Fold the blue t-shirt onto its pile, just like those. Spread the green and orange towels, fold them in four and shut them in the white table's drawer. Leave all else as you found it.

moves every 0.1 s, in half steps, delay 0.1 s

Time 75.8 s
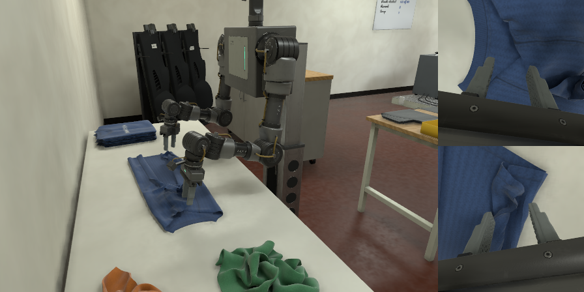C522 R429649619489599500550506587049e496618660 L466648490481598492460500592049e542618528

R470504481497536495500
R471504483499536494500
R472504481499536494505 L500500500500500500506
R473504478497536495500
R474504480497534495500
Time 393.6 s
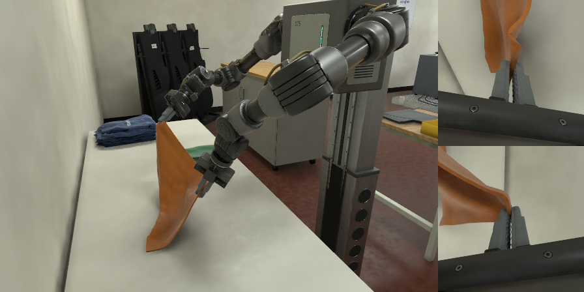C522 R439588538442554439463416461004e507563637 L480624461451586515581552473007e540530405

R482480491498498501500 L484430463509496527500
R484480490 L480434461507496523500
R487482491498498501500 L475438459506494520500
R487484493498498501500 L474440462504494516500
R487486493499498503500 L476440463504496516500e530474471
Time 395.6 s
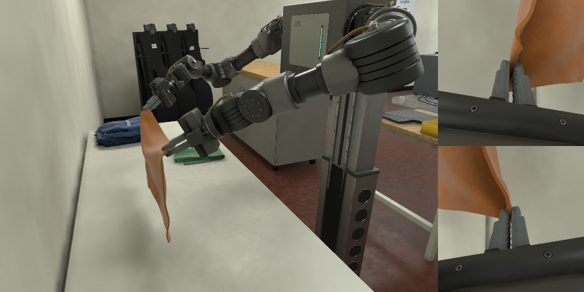C522 R427575532444550434467414462004e497557630 L463576431415550516549586491007e567515381

hold
hold
hold
hold
hold
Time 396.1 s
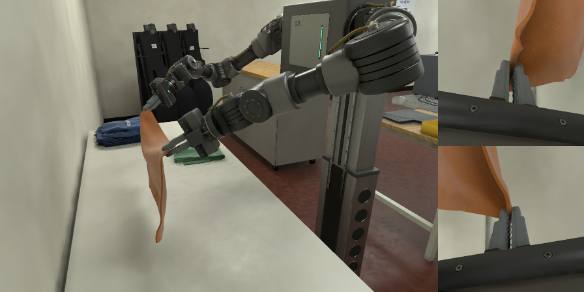C522 R427575532444550434467414462004e497557630 L463576431415550516549586491007e567515381

hold
hold
hold
hold
hold
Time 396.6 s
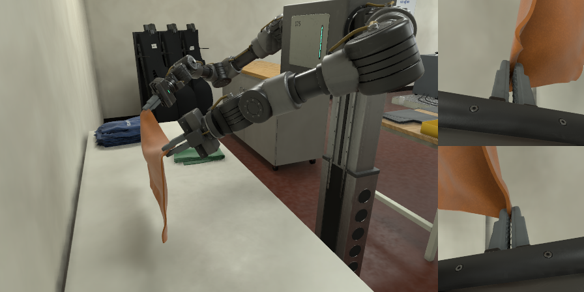C522 R427575532444550434467414462004e497557630 L463576431415550516549586491007e567515381

hold
hold
hold
hold
hold
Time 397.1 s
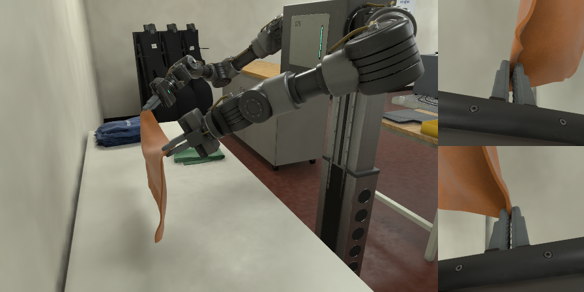C522 R427575532444550434467414462004e497557630 L463576431415550516549586491007e567515381

hold
hold
hold
hold
hold
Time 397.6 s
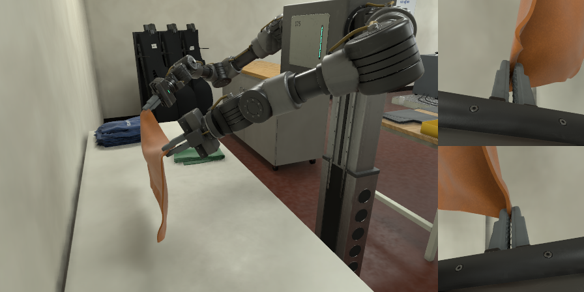C522 R427575532444550434467414462004e497557630 L463576431415550516549586491007e567515381

hold
hold
hold
hold
hold
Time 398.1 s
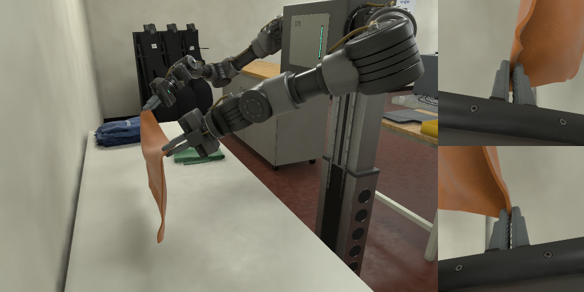C522 R427575532444550434467414462004e497557630 L463576431415550516549586491007e567515381

hold
hold
hold
hold
hold
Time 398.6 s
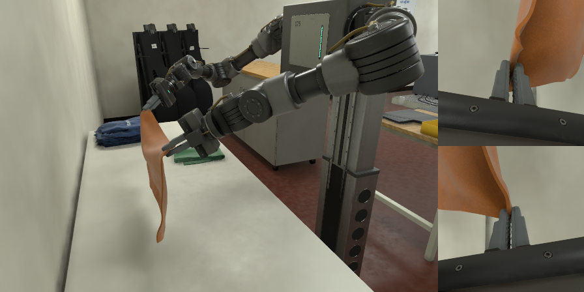C522 R427575532444550434467414462004e497557630 L463576431415550516549586491007e567515381

hold
hold
hold
hold
hold
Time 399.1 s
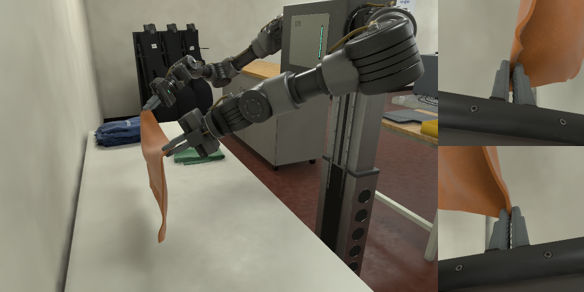C522 R427575532444550434467414462004e497557630 L463576431415550516549586491007e567515381

hold
hold
hold
R501512502500502500500 L501510497500498500500e496500502
R499524503500504500500 L502522495500496500500
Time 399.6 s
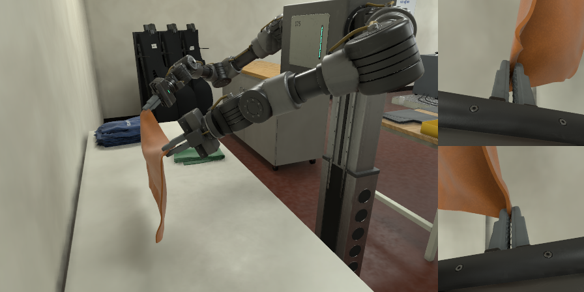C522 R427575532444550434467414462004e497557630 L463576431415550516549586491007e567515381

R498530505501504502500 L502530495501494502500
R501530506501504502500 L506532495500494500500
R521536510500504500500 L521536503
R541542515 L539542511499498498500
R552544518502502499500 L553546516499498498500
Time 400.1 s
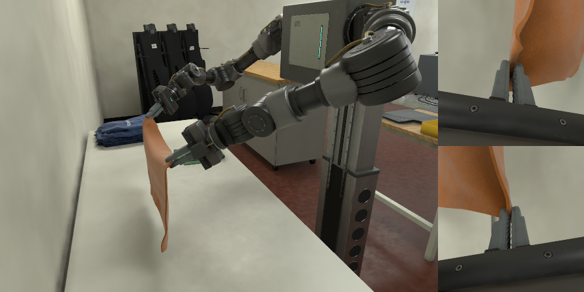C522 R429584533442551437466414463004e501561630 L466585431415551512550586493007e567520382

R553546520504502498500 L554544517499498498500
R553548520503502496500 L553544516501498497500e515526499
R550550519 L551546517501498497500
R552548518502502499500 L552546518500498496500
R552546518504504498500 L554548517
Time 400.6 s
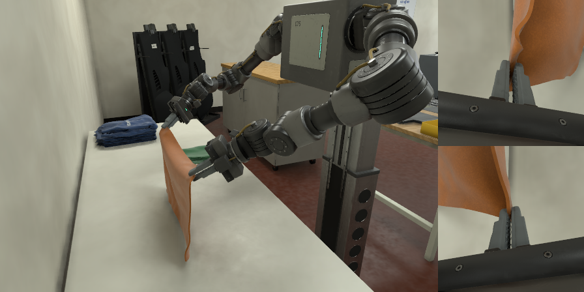C522 R443597539442553439463415462004e512567638 L480597435416553511553585494007e572527381

R554546517 L554546517499498498500
R554548517503502496500 L554548517501496497500
R552548518 L551548517501496497500
R550546519502502499500 L551548517498498496500e513538509
R550548519504504498500 L552548518498498496500
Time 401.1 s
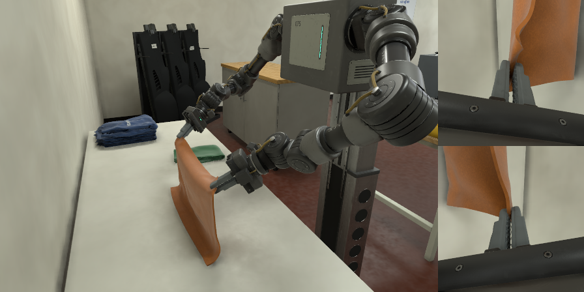C522 R456609544442556441461417460004e523571643 L493609440417556509556583495007e577538382

R552548518 L552546518
R552548518503502496500 L553550520501498497500
R552548518503502496500 L550550519500498496500
R554550517503504496500 L552550518500496496500
R554554517503504496500 L552552518500496496500e517544520
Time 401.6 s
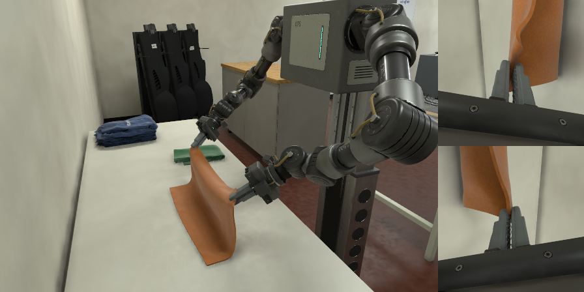C522 R470621549442559444458419459004e536575647 L507622445419559507559581495007e582549386

R553552516504502498500 L552552518e514542522
R553550516504502498500 L552552518498498496500e516544523
R552550518503504496500 L552554518498496496500
R550552519503504496500 L550552519500496496500
R550554519503502496500 L550552519500498496500
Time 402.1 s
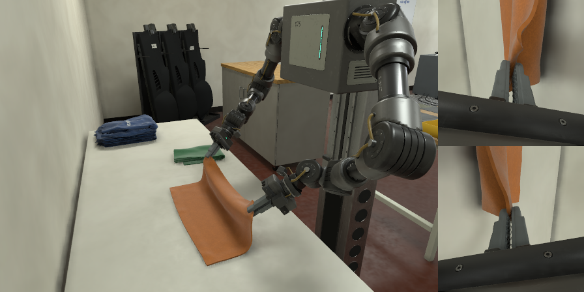C522 R484635553442561447455421459004e549578648 L521636450421561505561579496007e587561392

R552554518503502496500 L551552521500498496500
R554552517503504496500 L554552517500496496500
R553550516504504498500 L553548516500496496500e519534528
R546542515505502497500 L546538515500498496500
R537532515504502495500 L539530514499498494500
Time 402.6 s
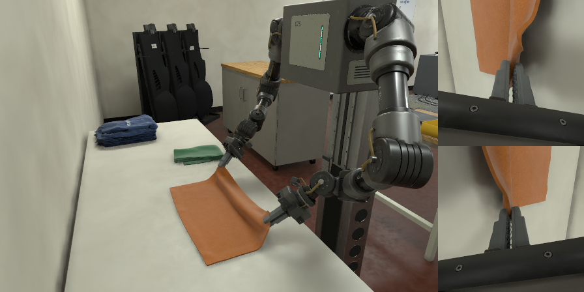C522 R498649558442564449452423458004e561581648 L534649455423564503564577498007e593571399

R531526513504504494500 L531524511499496494500e523520515
R531524511504504494500 L530524510501496493500e531518513
R532524510506504495500 L532524510501496493500e529516512
R532524510506502495500 L532522510499496494500
R521514505503502496500 L522512507
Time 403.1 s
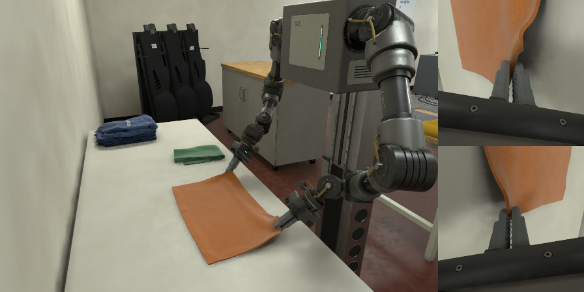C522 R506656561444569454447427456004e567581647 L543656458427569501569573500007e599577403

L508504503499500498500
R500502500
hold
hold
hold
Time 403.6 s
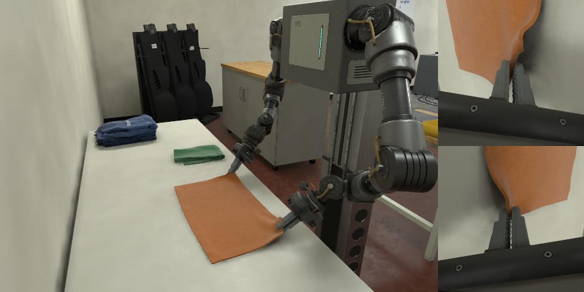C522 R508657561444570454446428456004e568581647 L544657458428569500569572499007e601578404

R501498502500500500514 L500498500500500500505
R500498500500500500510 L500498500500500500509
R500500500 L500496500
R500500500500500500506 L500496500500500500508
L500496500
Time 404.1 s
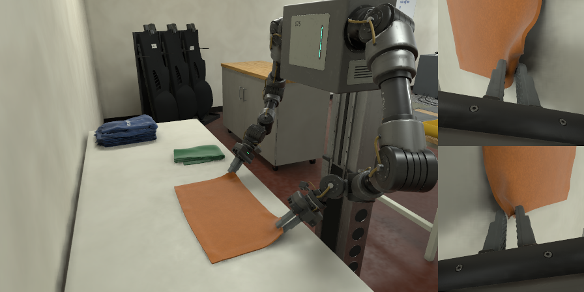C522 R508657562444569454446428456014e568581647 L545656458428569500569572499022e601578404

L502496499
R506496504 L510496497
R512492510 L520498494
R515490512 L526498494
R514490513 L526496494500500500506
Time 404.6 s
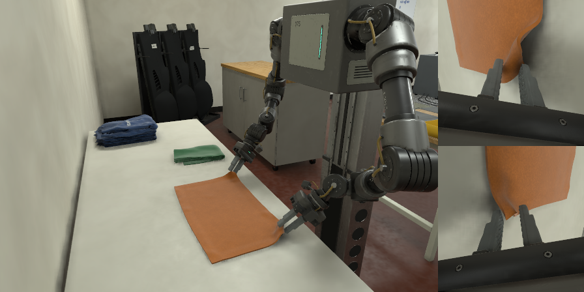C522 R509656563444570454446428456024e569580648 L547656457428569500569572499024e602577404

R514490511 L525498492
R514490511 L525498492
R513490512 L526498494
R513490512 L528496493
R513480512 L524484494e534492492
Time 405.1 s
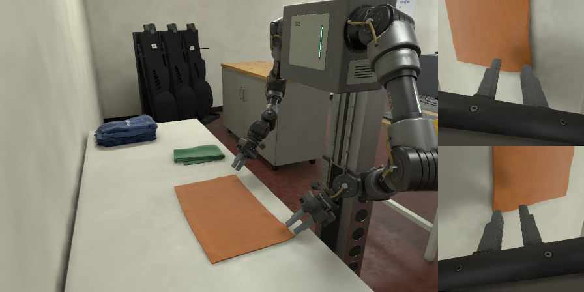C522 R513653566444570454446428456024e571577652 L554655456428570500570572499030e607576402

R514468511 L521470496
R514464511 L517464494
R514466511 L515466495e527486486
R508480507 L509478495e522490491
hold
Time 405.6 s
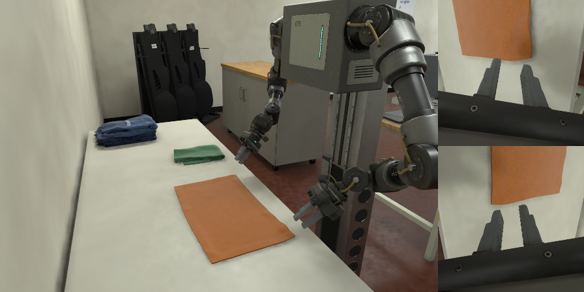C522 R517645569444570454446428456024e573573656 L559647454428570500570572499030e615573399

R500500500
hold
B500500501
R500500500 B500500510
B500500527
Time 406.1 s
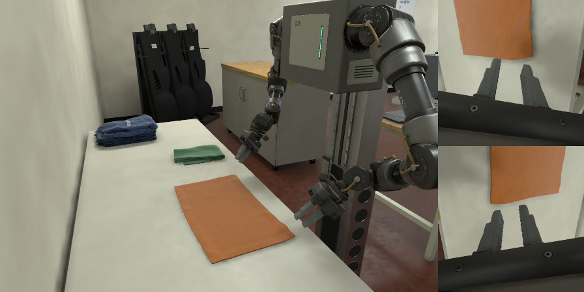C522 R517645569445569454447428456024e573572657 L559647454428569500569572500030e616573399

R499500498 B500500545
L502500499 B500500557
B500500561
L502500499 B500500559
B500500550
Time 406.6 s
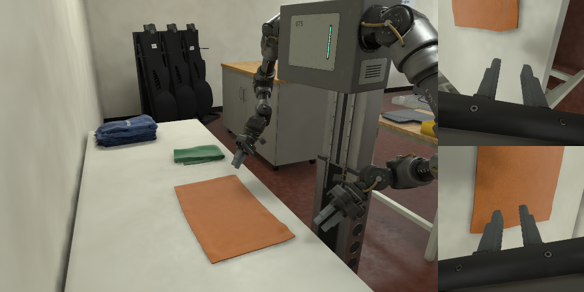C522 R512645552454569445456428447024e553572650 L575647447429570487568572512030e638573403

B500500534
B500500515
R499500503 L496500502
hold
hold
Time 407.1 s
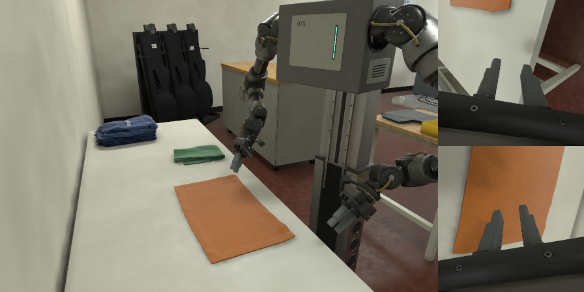C522 R511645544459569441460428443024e541572644 L582647445431569481567572518030e652573408

hold
hold
R482498473510490502504
R464498447521478501507
R452496432525474501500
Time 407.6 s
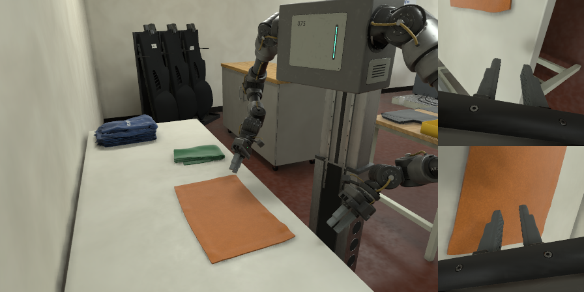C522 R508645541461572442464430438025e540573643 L582647445431569481567572518030e651573408

R454496431526474502504
R457496434526474502500
R461496437525474501503
R458496436527472500500
R456496435527472500504
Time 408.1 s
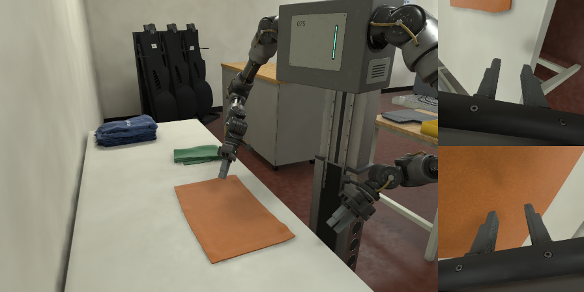C522 R497644523472583453482447417038e519580627 L582647445431569481567572518030e651573408

R454498436528474502500
R457498432526474502503
R458496431525474501500
R457496434527474500504
R457494437527474500500
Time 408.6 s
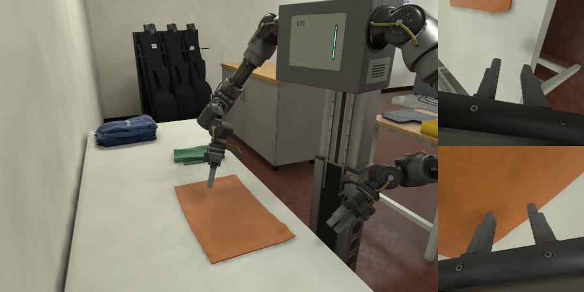C522 R485643506479592467505467406049e500583597 L582647445431569481567572518030e652573408

R457494441528474502504
R458496440528474502500
R459496438527474500503e457448376
R457494434525474501500e461438376
R456492440524476503500
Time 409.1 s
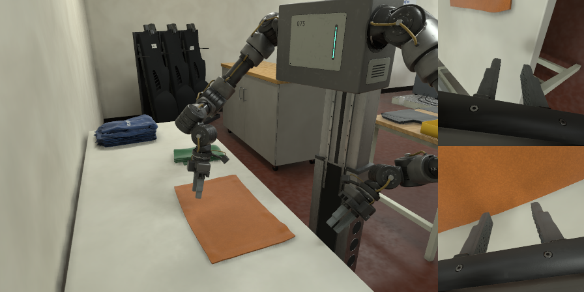C522 R474642490484598486528491404056e488575564 L582647445431569481567572518030e652573408

R472494463514484502500
R489496488505494502500
R499500503
hold
hold
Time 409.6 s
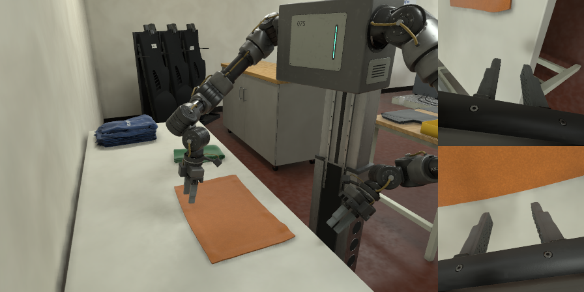C522 R469641483483598493537500407056e485567548 L582647445431569481567572518030e651573408

hold
R501502497
hold
hold
hold
